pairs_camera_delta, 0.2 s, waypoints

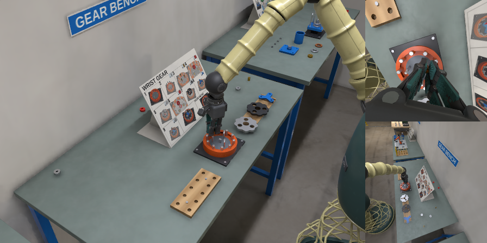R 129 35 1435, 1 79 62, -39 -57 73, 7. Base. Camera 1019, -1 -78 -62

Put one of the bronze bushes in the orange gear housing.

position x=+0 y=+2 z=+2 grip=-1 | base forward=+0 left=+0 turn_left=+0.0
